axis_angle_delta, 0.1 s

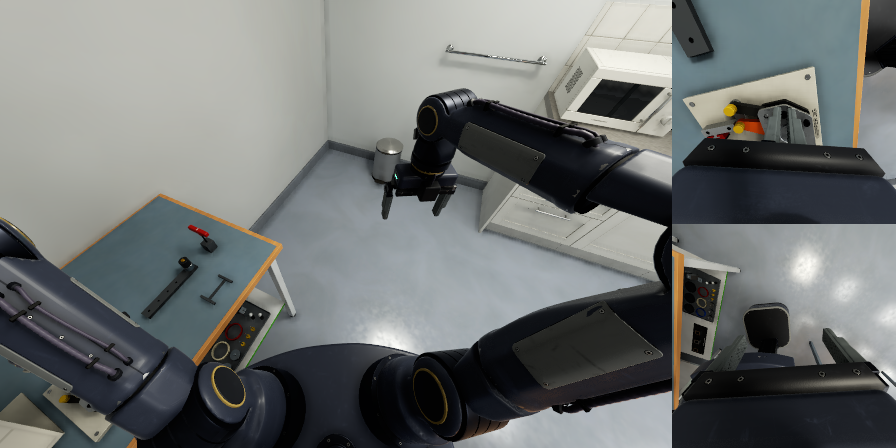R 394 -206 370, 0 0 -100, 0 -100 0, 110. L 198 545 54, 0 0 -100, -74 -67 0, 8. Base. Camera 48 -5 774, 62 -5 -78, -8 -100 0

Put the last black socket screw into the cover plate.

left position: 0.0 0.0 0.0; rotation: 0.11 0.45 0.89 0.1; gripper: 2.3
